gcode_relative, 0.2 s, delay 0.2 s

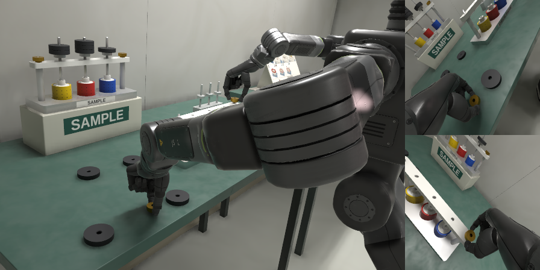R 466 -126 1004, 1 0 -100, 96 29 0, 16, tips 15 25 124, 15 67 125, 7 45 64, -10 43 58, -22 41 52. L 328 391 867, 0 0 -100, -87 49 0, 12, tips 15 -28 124, 15 -65 125, 7 -45 63, -10 -43 56, -22 -42 51. Base. Camera -119 847 1272, 55 -76 -35, -79 -61 9

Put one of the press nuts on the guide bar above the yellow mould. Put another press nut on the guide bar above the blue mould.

T1 G91 G1 X0.0 Y0.0 Z0.0 A0.0 B0.0 C0.0 S7.4
T1 M100 (thumb) -5.8 5.3 0.1
T1 M100 (index) 5.9 -5.4 0.2
T1 M100 (middle) 0.0 -0.1 1.4
T2 G91 G1 X0.0 Y0.0 Z0.0 A0.0 B0.0 C0.0 S0.0
